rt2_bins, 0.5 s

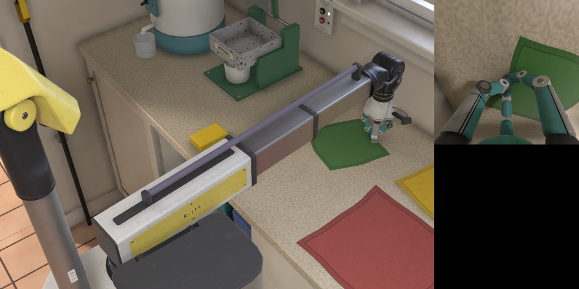R 116 -810 914, 0 0 -100, 45 89 0, 4, tips 0 6 141, 10 6 142, -10 6 142. Camera -737 270 2114, 63 -39 -67, -57 -82 -6

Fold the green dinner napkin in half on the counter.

0 128 127 128 128 128 128 254 128 113 140 142 137 142 114 137 142
